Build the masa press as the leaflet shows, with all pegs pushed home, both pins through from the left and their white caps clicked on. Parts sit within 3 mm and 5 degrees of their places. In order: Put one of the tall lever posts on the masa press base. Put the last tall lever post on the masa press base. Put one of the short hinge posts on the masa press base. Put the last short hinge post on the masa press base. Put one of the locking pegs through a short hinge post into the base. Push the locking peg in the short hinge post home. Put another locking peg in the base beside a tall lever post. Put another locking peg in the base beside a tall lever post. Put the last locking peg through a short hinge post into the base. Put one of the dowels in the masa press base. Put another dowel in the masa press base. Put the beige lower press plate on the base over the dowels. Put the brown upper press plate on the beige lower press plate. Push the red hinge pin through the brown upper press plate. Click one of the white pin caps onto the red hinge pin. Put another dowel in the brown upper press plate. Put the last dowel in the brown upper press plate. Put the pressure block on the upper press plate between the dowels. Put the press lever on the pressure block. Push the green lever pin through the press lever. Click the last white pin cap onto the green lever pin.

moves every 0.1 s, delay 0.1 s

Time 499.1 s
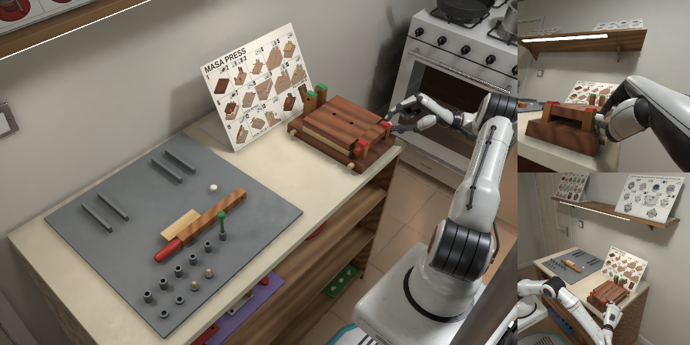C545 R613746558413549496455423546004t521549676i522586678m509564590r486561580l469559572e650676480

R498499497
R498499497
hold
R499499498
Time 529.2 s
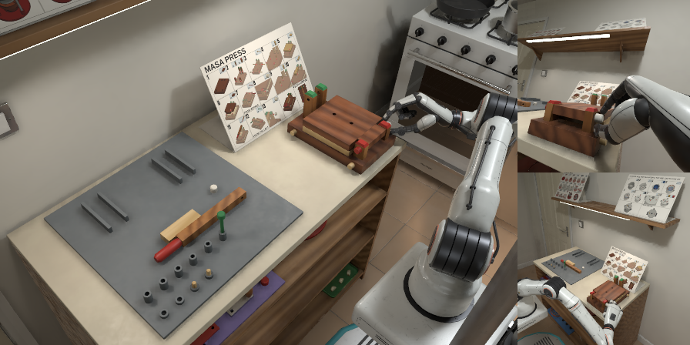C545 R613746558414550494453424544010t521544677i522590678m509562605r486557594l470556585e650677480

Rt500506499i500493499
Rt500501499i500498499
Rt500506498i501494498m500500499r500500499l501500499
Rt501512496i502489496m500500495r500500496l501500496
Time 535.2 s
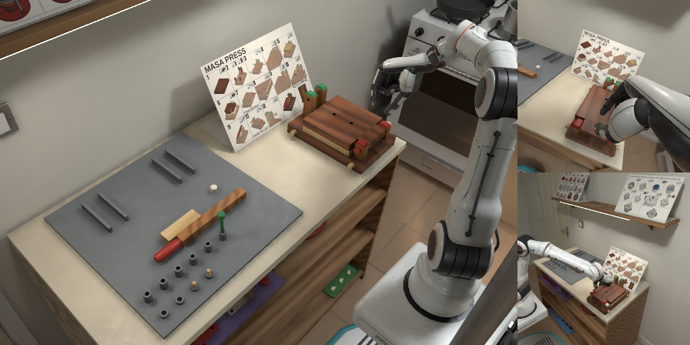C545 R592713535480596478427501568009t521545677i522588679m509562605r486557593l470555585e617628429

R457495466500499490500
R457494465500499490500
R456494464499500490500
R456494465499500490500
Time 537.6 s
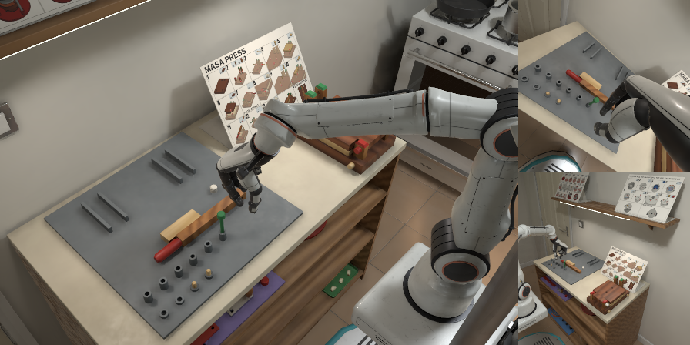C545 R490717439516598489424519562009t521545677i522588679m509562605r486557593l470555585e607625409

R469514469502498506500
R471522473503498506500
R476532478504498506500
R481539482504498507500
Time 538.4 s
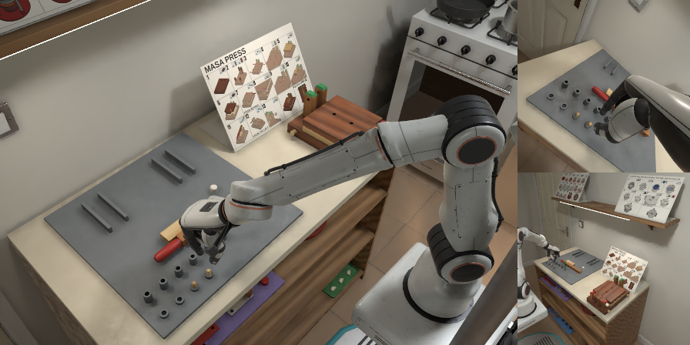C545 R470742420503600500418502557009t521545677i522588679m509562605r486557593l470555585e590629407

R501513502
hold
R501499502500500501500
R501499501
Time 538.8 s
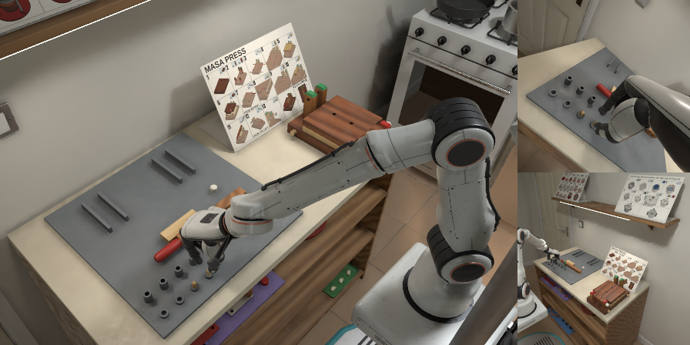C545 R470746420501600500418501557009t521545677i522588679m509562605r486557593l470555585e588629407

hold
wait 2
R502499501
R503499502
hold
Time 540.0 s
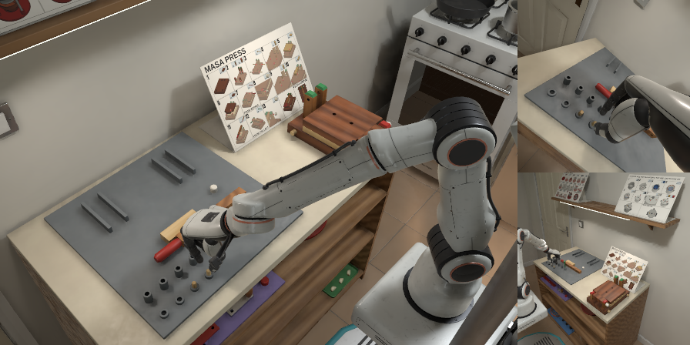C545 R470746421501600500418501557009t521545677i522588679m509562605r486557593l470555585e588629407

R503507501
R503509501501500501500
R502510500
R502510500
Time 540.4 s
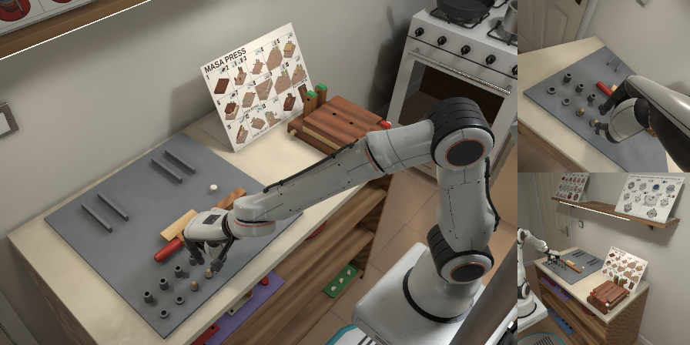C545 R471750421500600501418500557009t521545677i522588679m509562605r486557593l470555585e587630407

R502510501
R501509501
R501507500
R501504500
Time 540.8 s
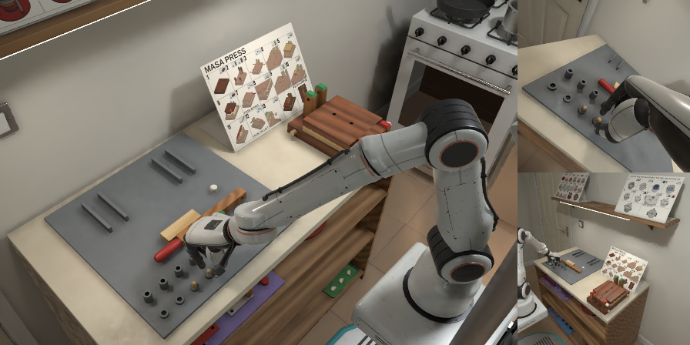C545 R471755421500600501418500557009t521545677i522588679m509562605r486557593l470555585e585630407

hold
hold
Rt500501500i500497500
Rt500505500i501493500
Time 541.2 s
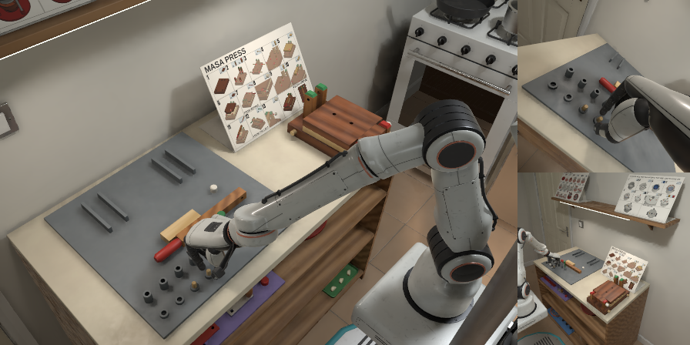C545 R471755421500600501418500557008t521545677i522588679m509562605r486557593l470555585e584630407

hold
Rt500505500i501493500
Rt500505500i501494500
Rt500502500
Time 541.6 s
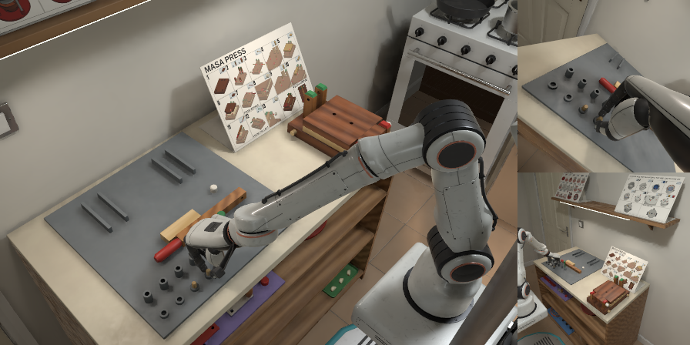C545 R471755421500600501418500557000t522550677i523580679m509562605r486557593l470555585e584630407

Rt500506498i501492497m500500499r500500499l500501499
Rt501515495i502485494m500500496r500500496l501501497
Rt502523491i503478490m500500495l501501496
Ri504479491m500500495r500500496l501501496
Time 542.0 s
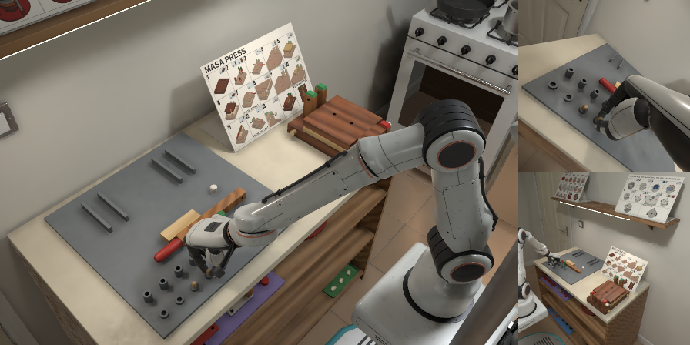C545 R471755421500600501418500557000t521552676i523578678m509562602r486557590l470556582e584630407

Rt503523492i504477491m500500496r500500496l501501496
Rm500500496r500500496
Rm500500496r500501496l500501497
Rm500500496r500501496l500500497
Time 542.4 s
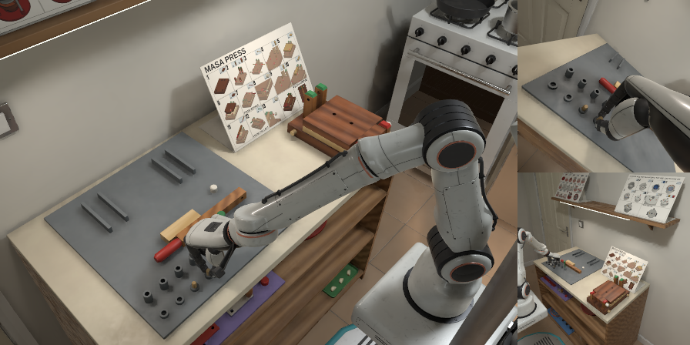C545 R471755421500600501418500557000t521552676i523578678m509562597r486557585l470557577e584630407

Rm500500496r499501496l500500497
Rm500500496r499501496l500501497
Rm500500496
hold
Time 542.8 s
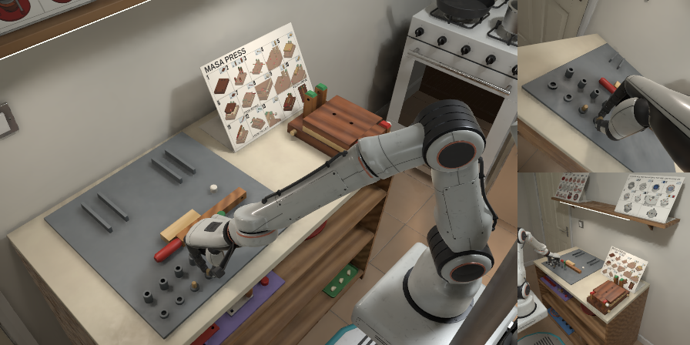C545 R471755421500600501418500557000t521552676i523578678m509563592r486558581l469558574e584630407

R501498500m500501497r500502499l500501499
R502495500
R502492501
R502489501
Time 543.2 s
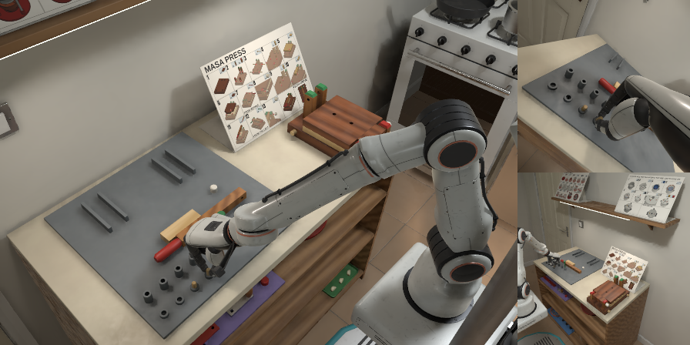C545 R471754421500600501418500557000t521552676i523578678m509564589r486560580l469559573e585630407

R502485500
R501480500
R502473501499501498500
R504463501498502496500
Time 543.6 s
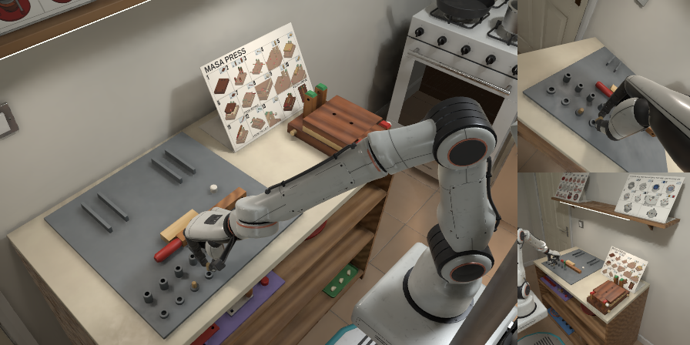C545 R471746421501600501418501558000t521552676i523578678m509564589r486560580l469559573e590629407

R507456502497502496500
R509453504496502495500
R514459510496502495500
R519468517496502495500
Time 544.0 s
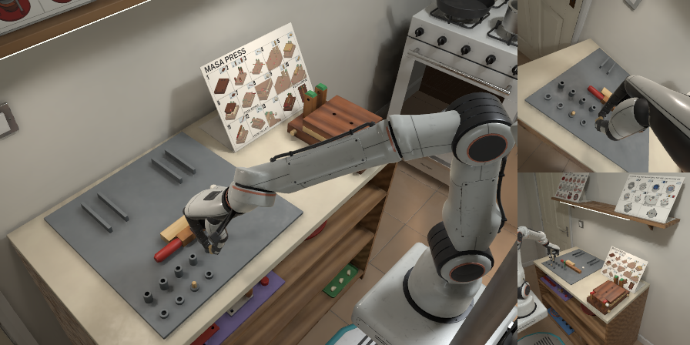C545 R475727423507600496421508560000t521552676i523578678m509564589r486560580l469559573e598627408

R526478526497502496500
R531486532497502496500
R535492536498502497500
R535494538498503497500
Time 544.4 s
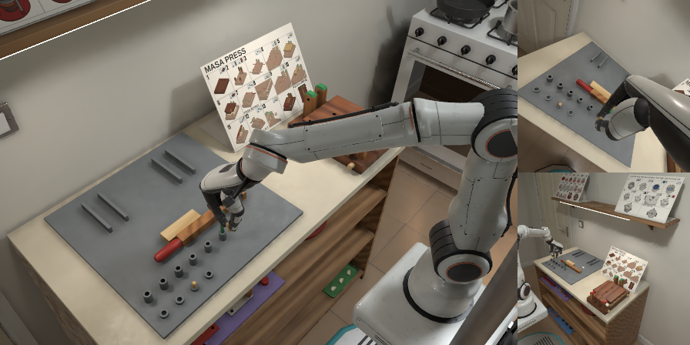C545 R488720436511599491423514562000t521552676i523578678m509564589r486560580l469559573e608625409

R536494540498503497500
R535494541499502497500
R535494540499502497500
R535495539498503496500
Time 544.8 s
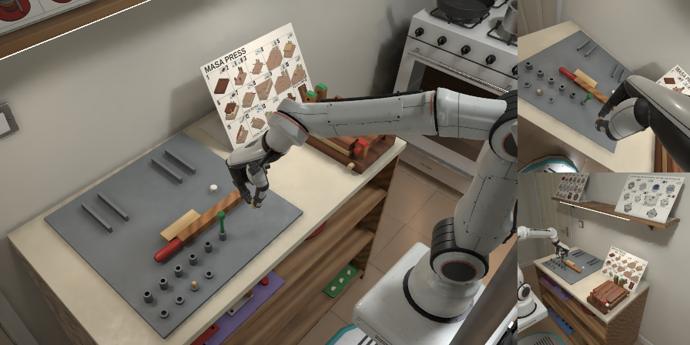C545 R503718453514598488426519564000t521552676i523578678m509564589r486560580l469559573e616625407

R535495539498503496500
R533495539499502497500
R534494539499502497500
R534495539499503497500
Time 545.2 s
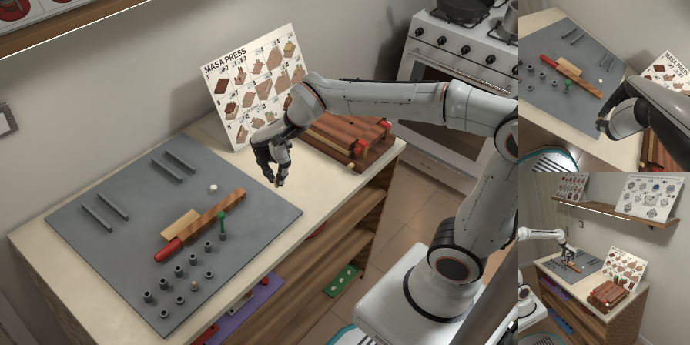C545 R517716469517597483429524566000t521552676i523578678m509564589r486560580l469559573e618625406

R533495540499503497500
R532495540500503497500
R531496543501503498500
R529499543502503500500
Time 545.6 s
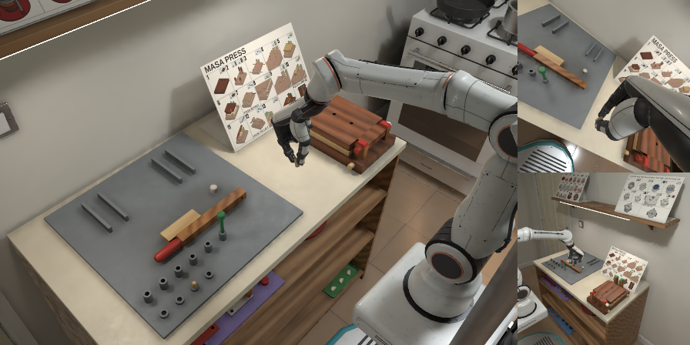C545 R531714487518597481433526569000t521552676i523578678m509564589r486560580l469559573e616625407

R527500544503504501500
R525499545504504501500
R523500547505504502500
R521501547505504502500
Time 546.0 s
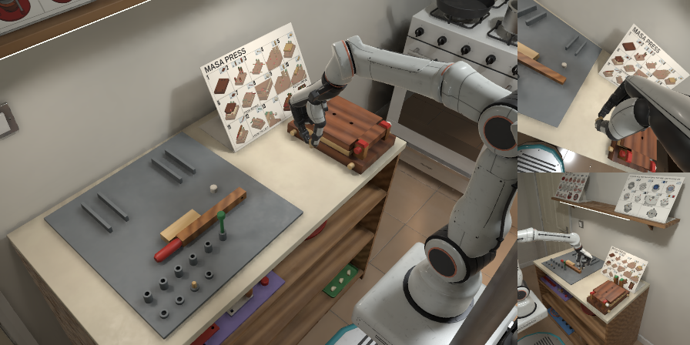C545 R541714507514598484436521574000t521552676i523578678m509564589r486560580l469559573e613625411

R522502545504504502500
R523501545504505502500
R524500545505505502500
R523500545505504502500
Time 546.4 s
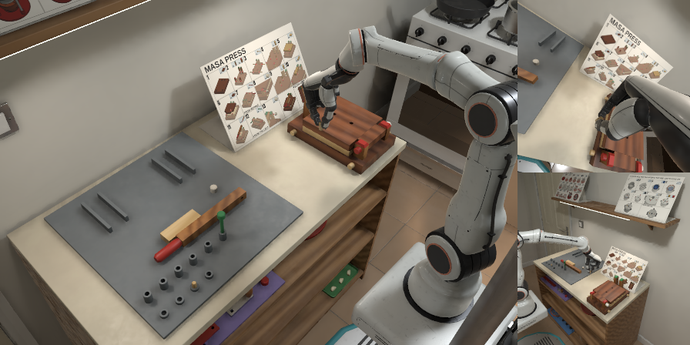C545 R550714526510599488440516578000t521552676i523578678m509564589r486560580l469559573e610626420

R523500546505504502500
R523501545504504502500
R524501545504504503500
R524503546505505503500
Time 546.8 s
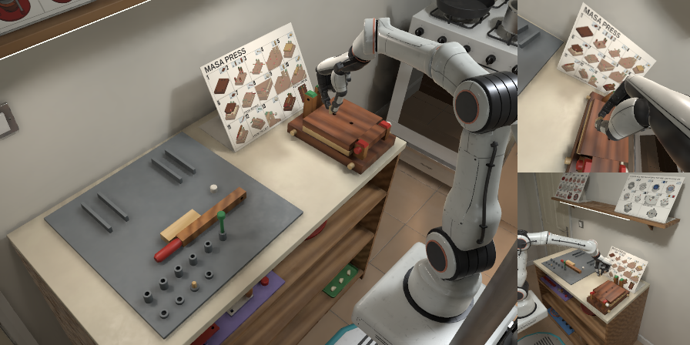C545 R560715547506599492444510582000t521552676i523578678m509564589r486560580l469559573e608628431

R520510542505505502500
R516518538506504502500
R512525531506503503500
R509529523505503502500
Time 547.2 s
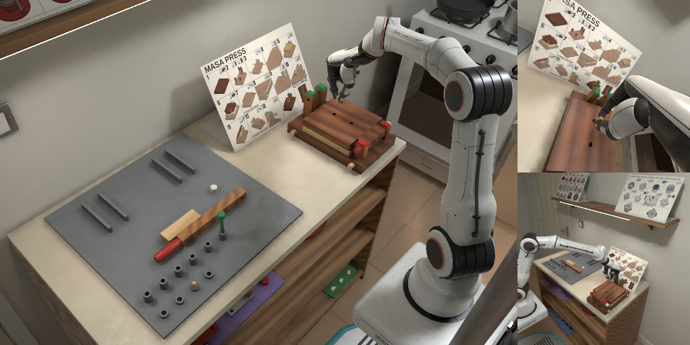C545 R567722564502600497449503586000t521552676i523578678m509564589r486560580l469559573e608632442

R504529514504502501500
R499525505
R498514500
R499505498
